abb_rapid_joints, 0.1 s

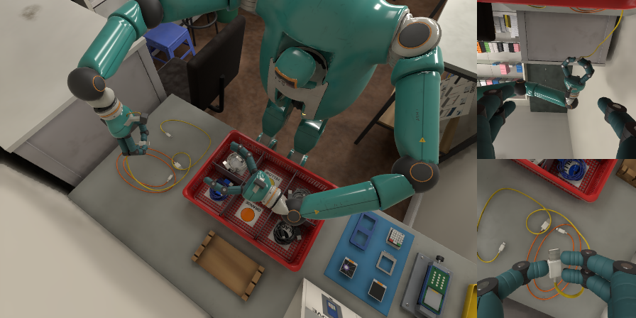R joints 84 57 -66 64 103 -88 -6, 567 -268 990, -3 23 -97, 86 51 10, 12, tips 0 -17 130, 12 13 131, -12 13 131. L joints 66 44 -77 78 16 49 -37, 490 -33 1002, 1 -99 14, 100 1 1, 109, tips 0 64 146, 12 -63 147, -12 -63 147. Torso joints 487. Base. Camera 707 174 1620, -37 -26 -89, -56 83 -1
T_ROB_R: MoveAbsJ [83.6,57.1,-65.7,64.5,102.6,-88.5,-6.3], vmax, fine, tool0;
T_ROB_R: g_MoveTo 12.5;
T_ROB_R: Set_thumb [0.0,-16.8,129.6];
T_ROB_R: Set_index [11.5,12.6,130.7];
T_ROB_R: Set_middle [-11.5,12.9,130.6];
T_ROB_L: MoveAbsJ [65.7,44.1,-77.2,78.2,16.4,49.0,-36.7], vmax, fine, tool0;
T_ROB_L: g_MoveTo 109.2;
T_ROB_L: Set_thumb [0.0,63.6,145.8];
T_ROB_L: Set_index [11.5,-62.9,146.8];
T_ROB_L: Set_middle [-11.5,-62.6,146.9];
Set_torso [487.0];
Set_base [0.0,0.0,0.0];

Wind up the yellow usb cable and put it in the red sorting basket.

T_ROB_R: MoveAbsJ [83.4,58.3,-60.5,65.4,110.2,-90.1,-0.4], vmax, fine, tool0;
T_ROB_R: g_MoveTo 0.0;
T_ROB_R: Set_thumb [0.0,-14.4,128.4];
T_ROB_R: Set_index [11.5,9.7,129.1];
T_ROB_R: Set_middle [-11.5,10.1,129.0];
T_ROB_L: Set_thumb [0.0,63.5,145.8];
T_ROB_L: Set_index [11.5,-62.6,146.7];
T_ROB_L: Set_middle [-11.5,-62.9,146.9];
Set_base [-0.1,-0.1,0.0];
